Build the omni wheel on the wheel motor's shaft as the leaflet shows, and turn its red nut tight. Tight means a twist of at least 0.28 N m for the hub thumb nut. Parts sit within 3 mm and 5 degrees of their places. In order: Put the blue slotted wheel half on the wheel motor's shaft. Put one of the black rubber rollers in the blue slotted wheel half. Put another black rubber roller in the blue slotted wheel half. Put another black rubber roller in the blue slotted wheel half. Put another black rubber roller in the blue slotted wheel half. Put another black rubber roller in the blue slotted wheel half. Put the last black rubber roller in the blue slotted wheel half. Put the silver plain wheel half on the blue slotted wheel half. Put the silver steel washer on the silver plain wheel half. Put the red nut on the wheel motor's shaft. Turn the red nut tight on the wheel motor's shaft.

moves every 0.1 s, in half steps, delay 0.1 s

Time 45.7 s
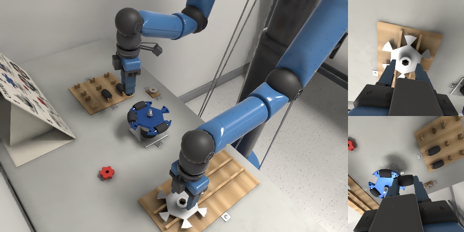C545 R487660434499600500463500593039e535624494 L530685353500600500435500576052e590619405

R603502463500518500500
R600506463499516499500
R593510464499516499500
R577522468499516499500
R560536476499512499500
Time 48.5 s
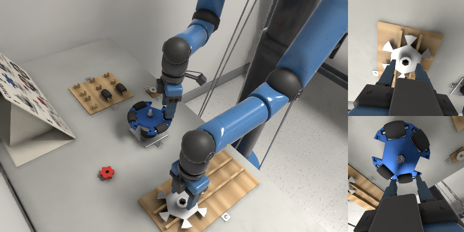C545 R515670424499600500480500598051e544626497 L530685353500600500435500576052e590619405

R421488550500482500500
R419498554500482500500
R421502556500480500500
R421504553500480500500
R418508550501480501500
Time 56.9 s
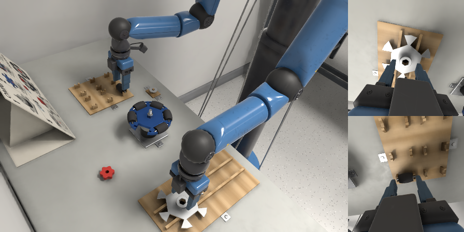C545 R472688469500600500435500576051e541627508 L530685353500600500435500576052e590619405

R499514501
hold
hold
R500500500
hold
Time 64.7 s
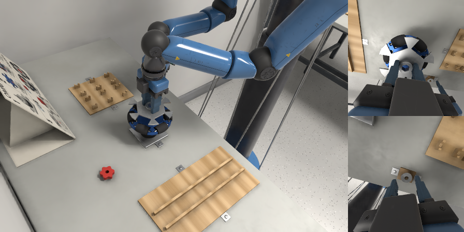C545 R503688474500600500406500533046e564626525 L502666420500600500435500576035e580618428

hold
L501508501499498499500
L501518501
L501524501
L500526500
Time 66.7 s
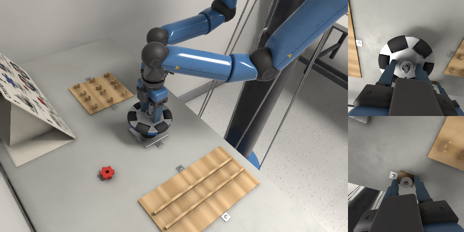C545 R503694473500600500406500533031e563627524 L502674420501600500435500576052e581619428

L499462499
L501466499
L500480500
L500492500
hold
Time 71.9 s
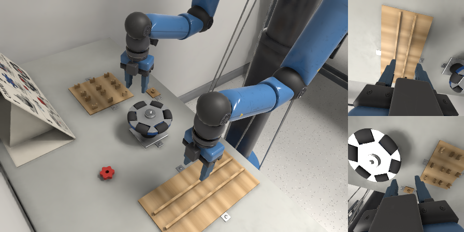C545 R486666446501600500406501534046e539627503 L536666364501600500435500576052e597623413

R448498588
R449498589
R450498586499500501500
R453500578
R466500557501500501500
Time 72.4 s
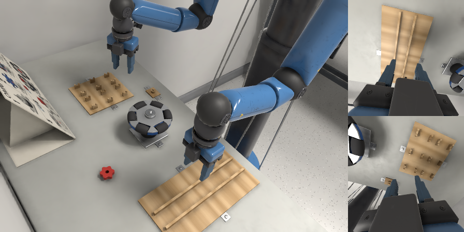C545 R473665468501600500406501534046e539627507 L536666364500600500435500576052e597623413

R478500535
R490500515
hold
hold
hold
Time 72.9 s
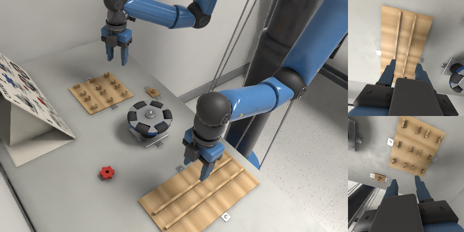C545 R468665477500600500406500534046e538627508 L536666364501600500435500576052e597623413

hold
B504500500
B511501500
B518502500
L496504496500500500500 B524503500
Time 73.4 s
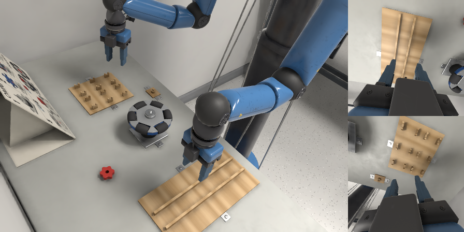C545 R465665474500600500406500534046e535627505 L534666362500600500435500576052e594623410

R494502494 B528503500
B531504499
B532504499
L501498501 B531504500
B527503500
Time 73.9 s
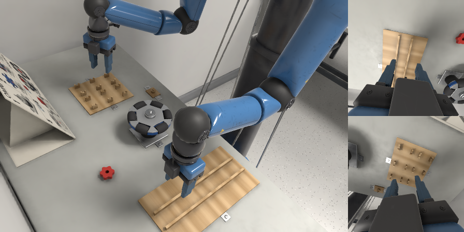C545 R453666461500600500406500534046e524627493 L522666349500600500435500576052e583623398

B522502500
B516502500
L503496503 B509501500
hold
hold
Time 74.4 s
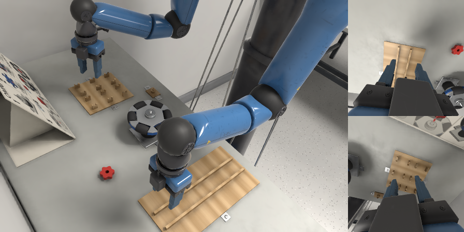C545 R448666456500600500406500534046e519627487 L516667343501600500435500576052e578623392

hold
hold
hold
hold
L490506507500502500505
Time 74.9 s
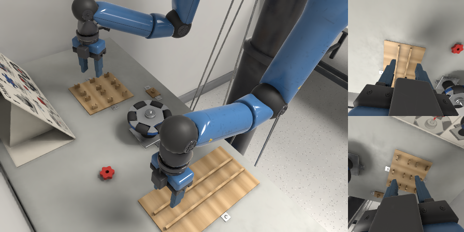C545 R448665456500600500406500534046e519627488 L517666344500600500435500576052e578623393

L477510519500506500500
L458516531500512500500
L441522542500516500500
L429528550500518500496
L426532556500520500500
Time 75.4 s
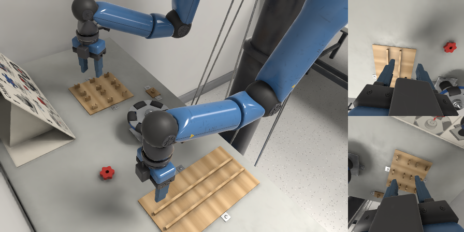C545 R448665456500600500406500534046e519627487 L506671351501600500443501582057e574622393

L425532555501520501500
L425530552501520501507
L426530553500520503500
L428530555500520503500
L432532553501518501500
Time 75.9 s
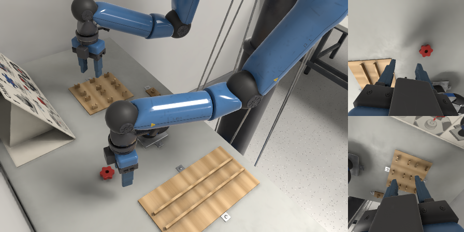C545 R448665456500600500406500534046e519627487 L485680366500600500459500591053e561617395

L438532548500518500500
L458530531500514500500
L481526515501508501500
L496516504500504503500
hold
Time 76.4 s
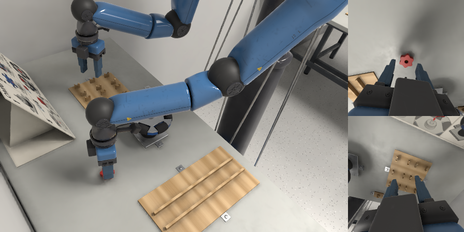C545 R448666456500600500406500534046e519627487 L474688375501600500471500596054e548609396

hold
hold
L499508501
L497516500
L497522500
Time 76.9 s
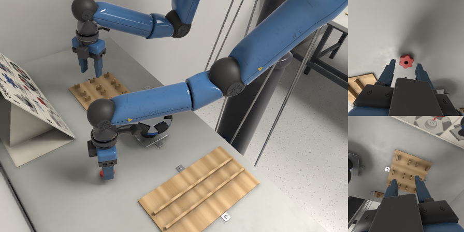C545 R448665456500600500406500534046e519627487 L474689375500600500471500596054e548609396

L499526499
L500524500
L500516500500500500474
L499508501
L500504500
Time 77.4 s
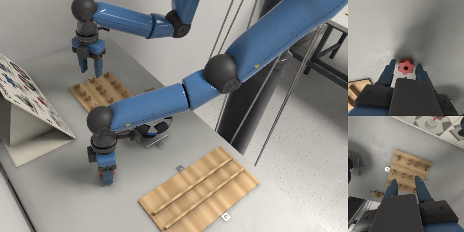C545 R448665456500600500406500534046e519627487 L473695375500600500471500596054e545607395

L500502500
hold
hold
hold
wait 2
L501484501500496500500
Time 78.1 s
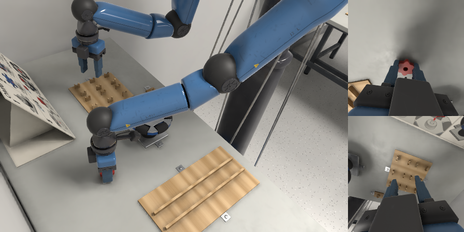C545 R448665456500600500406500534046e519627487 L473696375500600500471500596037e544606395

L503466503500488500500
L505446511500478500500
L512434522500470500500
L520436530500466500500
L526444536500464500500
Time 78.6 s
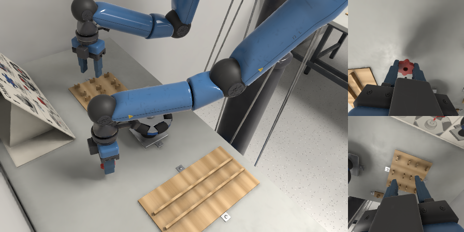C545 R448665456500600500406500534046e519627487 L475683378500600500454500589037e553613399

L527454538501462499500
L526460539501462499500
L526462539500462500500
L526464539500464500500
L527468540500464500500
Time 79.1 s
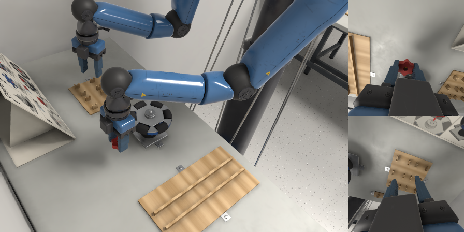C545 R448665456500600500406500534046e519627487 L482671388499600499426500567037e562619404

L529470542500464500500
L530474543500462500500
L530480546501462499500
L530488549501464499500
L531494550500464500500
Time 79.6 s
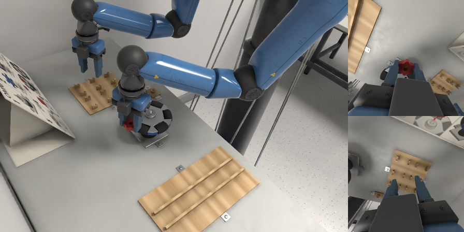C545 R448665456500600500406500534046e519627487 L490664401500600499407500537037e569622408

L531496550500464500500
L534496553500464500500
L535496555501462501500
L534496550501464501500
L526504539500472500500
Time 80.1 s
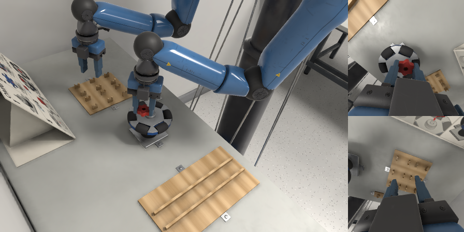C545 R448665456500600500406500534046e519627487 L499663415499600499400499503037e577625412

L518510527500480500500
L508508514
hold
L500500500501500499500
hold
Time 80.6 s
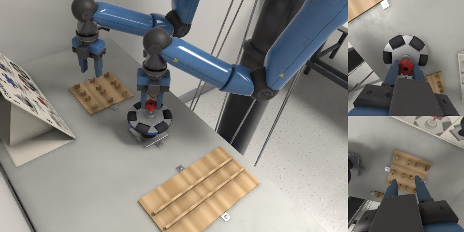C545 R448665456500600500406500534046e519627487 L502664420499600499400499491037e579625413

hold
L501504499
L501508499
L500510500497500500500
L500510500
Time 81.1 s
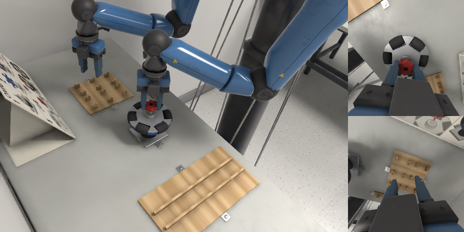C545 R448665456500600500406500534046e519627487 L502665420499600499400499491037e580625413

L500510500
L500510500
hold
hold
hold
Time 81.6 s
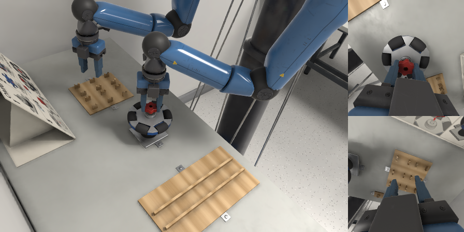C545 R448665456500600500406500534046e519627487 L502667420500600498400499491037e580625413

L499500499
hold
hold
hold
L500500500
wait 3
L500500500500506500504
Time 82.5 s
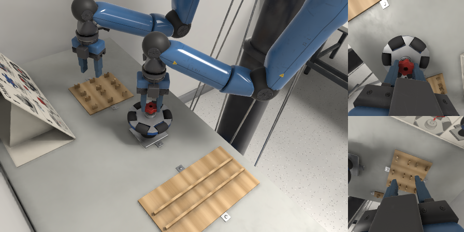C545 R448665456500600500406500534046e519627487 L502667420500600498400499491037e580625413

L500502500500542500500
L499504501500582500500
L500506503500598497500
L500506503500602497500
L501504501500602497500
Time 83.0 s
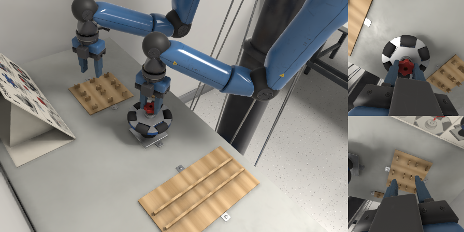C545 R448665456500600500406500534046e519627487 L502667420499600498418500557037e580625413

L501504501500602497500
L503504500499602496500
L503504500497602497500
L503504500497602497500
L503504500497602497500
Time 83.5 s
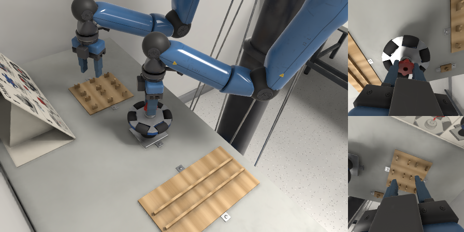C545 R448665456500600500406500534046e519627488 L502668420499600499489501599037e580625413

L501504499497602497500
L501504499497602497500
L501504499497602497500
L501502499497602497500
L500502497497602497500
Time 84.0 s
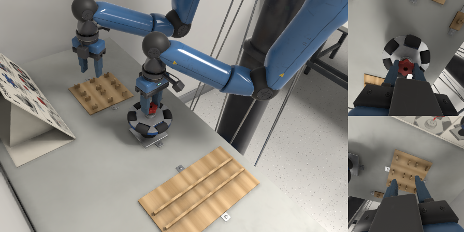C545 R448665456500600500406500534046e519627488 L502668421499600498581502559037e580625413

L500502497497602497500
L500502497499602499500
L500502497499602499500
L500502497497602497500
L499502496499602496500
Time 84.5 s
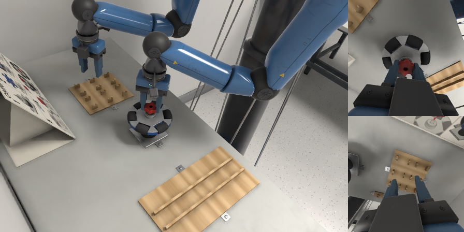C545 R448665456500600500406500534046e519627488 L502668421499600498597501476037e580626413

L499502496500602497500
L497500497499600499500
L497500497499600499500
L497500497499596499515
L497500497499572499514
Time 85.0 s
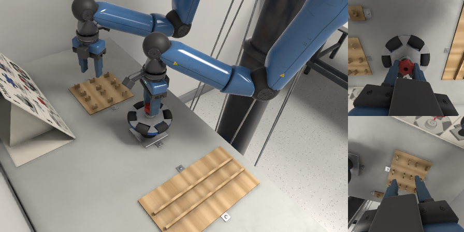C545 R448665456500600500406500534046e519627487 L502668420499600499537499407037e580626413

L497500497499534499500
L497500497497472500500
L497500497499418501500
L500500500500396503500
L500500500500390503500
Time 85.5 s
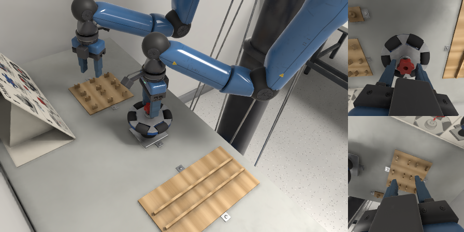C545 R448665456500600500406500534046e519627487 L502668420500600498552499414051e580625413

L501500501501390501500
L501500501501392501500
L500500500499392501500
L500500500499390501500
L500498500501390501500
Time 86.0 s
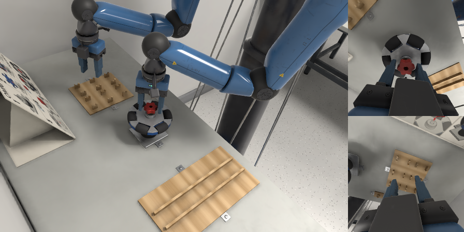C545 R448665456500600500406500534046e519627487 L502668420500600497600500501051e580625413

L500498500501390501500
L500500500500390503500
L500500500500392503500
L500498500501392501500
L500498500501390501500
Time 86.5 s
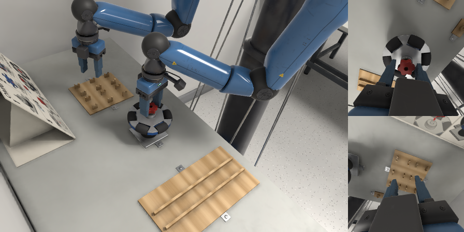C545 R448665456500600500406500534046e519627487 L502668420500600498541502591051e580625413

L501500501500390503500
L501500501500392503500
L500500500501392501500
L500500500501390501500
L500500500500390503500
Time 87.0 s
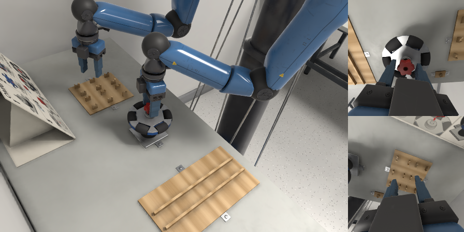C545 R448665456500600500406500534046e519627487 L502668420500600499442501581051e580625413

L500500500500390503500
L500500500501392501500
L500500500501392501500
L501500499500390503500
L501498499500390503500
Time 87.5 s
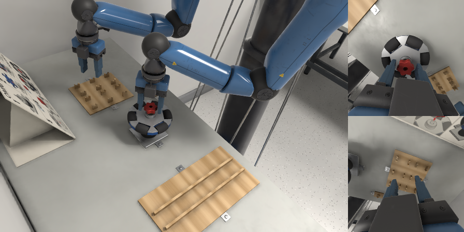C545 R448665456500600500406500534046e519627487 L502668420500600498400500502051e580625413

L500498500501392501500
L500500500501392501500
L500500500500390503500
L501500501500398503480
L501500501500434500500
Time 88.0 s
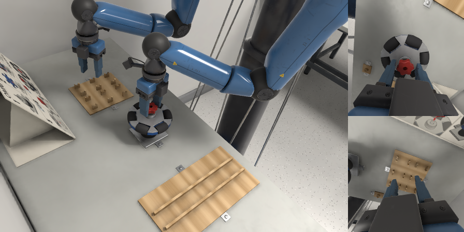C545 R448665456500600500406500534046e519627487 L502668420499600498455498411051e580626413

L500500500500472500500
L500498500500492500500
hold
hold
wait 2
L500500500500544500500
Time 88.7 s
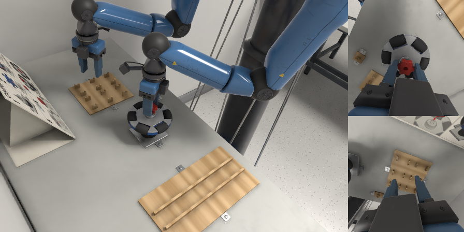C545 R448665456500600500406500534046e519627488 L502668420500600498467498406043e580625413

L500500500499590499500
L500500500499606499500
L500500500500608497500
L500500500500608497500
L500498500500608497500
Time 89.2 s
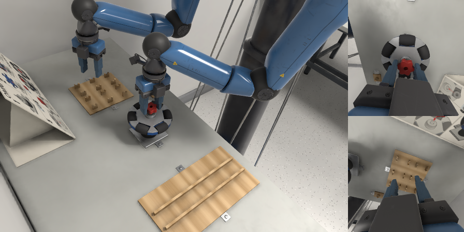C545 R448665456500600500406500534046e519627487 L502668420499600498407499462043e580626413

L500498500500608497500
L500498500500610497500
L500498500499610496500
L501498499497608497500
L501498499497608497500
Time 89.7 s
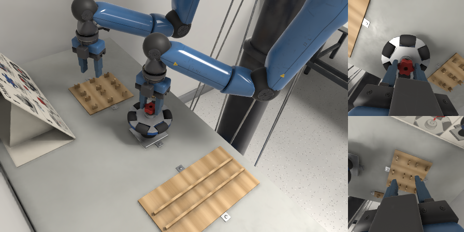C545 R448665456500600500406500534046e519627487 L502668420499600499414500551043e580626413

L501498499497608497500
L501498499497608497500
L500498500497608497500
L500498500497608497500
L500498500497608497500
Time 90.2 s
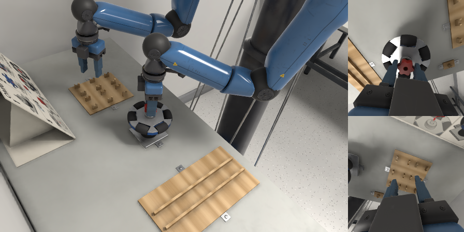C545 R448665456500600500406500534046e519627487 L502668420499600499499501600043e580626413

L500498500497608497500
L499498499499608499500
L499498499499608499500
L500498500499608499500
L500498500499610499500
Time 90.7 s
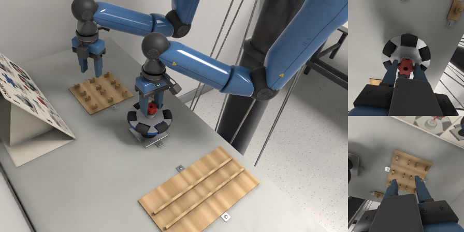C545 R448665456500600500406500534046e519627487 L502668420500600499585501553043e580625413

L499498499499610499500
L499498499499608499500
L499498499499608499500
L499496499499608496500
L499496499499608496500
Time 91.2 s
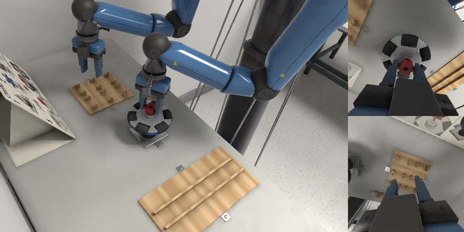C545 R448665456500600500406500534046e519627487 L502668420499600499584500445043e580626413

L499496499497608497500
L499498499499602499514
L499498499499574499508
L500498500497534500500
L499498499499472501500
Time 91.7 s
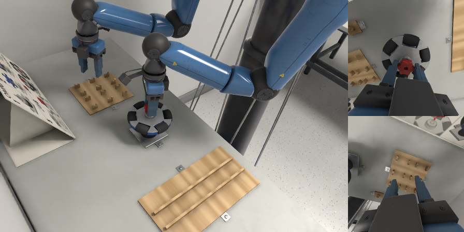C545 R448665456500600500406500534046e519627487 L502668420500600499518499402043e580625413

L500498500500418500500
L500500500500396500500
L501500501499392501500
L501500501500390503500
L501500499500390503500
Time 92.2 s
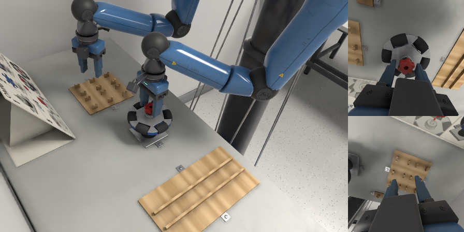C545 R448665456500600500406500534046e519627487 L502668420500600498575499434051e580625413

L501500499501390501500
L500500500501390501500
L500500500501390501500
L500500500500392503500
L500500500499392501500
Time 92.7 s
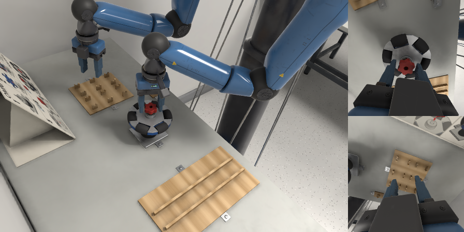C545 R448665456500600500406500534046e519627487 L502668420500600498591501541051e580625413

L500498500501390501500
L500498500501390501500
L500500500501392501500
L501500501500392503500
L501500501500390503500
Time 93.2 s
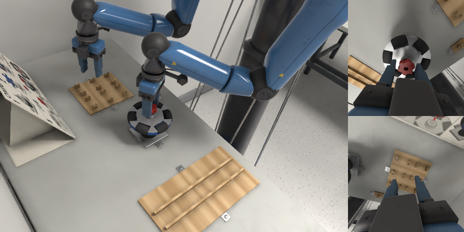C545 R448665456500600500406500534046e519627487 L502668420500600499512501599051e580625413

L500500500501390501500
L500498500501390501500
L500498500501390501500
L500498500500390503500
L501500499500392503500
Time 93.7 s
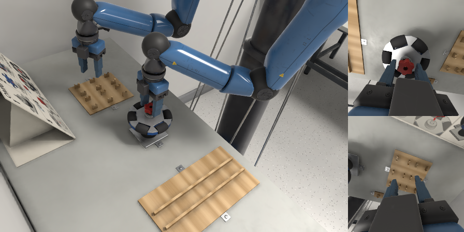C545 R448665456500600500406500534046e519627487 L502668420500600499420500560051e580625413

L501500499501392501500
L500498500501390501500
L500498500500390503500
L500500500500392503500
L500500500501392501500
